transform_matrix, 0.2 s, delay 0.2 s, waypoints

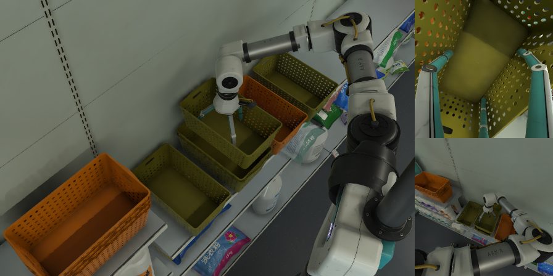R 424 -405 195, -1 1 -100, 33 94 1, 174, tips 0 -90 202, 83 47 200, -83 46 200. Base. Camera 162 447 1443, 20 -53 -82, -92 -39 2
matrix: -0.945 0.328 -0.005 0.424 0.328 0.945 0.007 -0.405 0.007 0.005 -1.000 0.195; gripper: 0.174; thumb: 0.000 -0.090 0.202; index: 0.083 0.047 0.200; middle: -0.083 0.046 0.200
base: 0.000 0.000 0.000

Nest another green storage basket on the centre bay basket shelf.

matrix: -0.945 0.327 0.000 0.430 0.327 0.945 0.002 -0.392 0.001 0.001 -1.000 0.135; gripper: 0.175; thumb: 0.000 -0.116 0.191; index: 0.090 0.066 0.193; middle: -0.092 0.068 0.192
base: 0.000 0.001 0.000
